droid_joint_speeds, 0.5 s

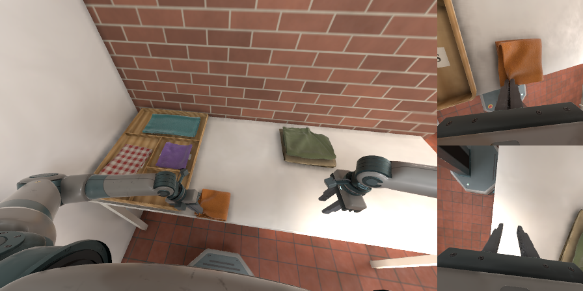R joints 90 70 -123 128 68 -65 -26, 409 -379 941, 0 0 -100, 100 0 0, 39. L joints 36 50 -80 127 49 -63 75, 350 130 835, 0 -38 -93, 0 -93 38, 3. Torso joints 856. Base. Head 8 50. Camera 130 10 1577, 63 9 -77, 14 -99 0

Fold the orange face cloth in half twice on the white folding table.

[0.00, 0.00, 0.00, 0.00, 0.00, 0.00, 0.00, 0.69, -0.05, 0.10, 0.01, -0.10, 0.20, 0.34, -0.26, 1.00, 0.000, 0.000, 0.000, 0.000, 0.00, 0.00]
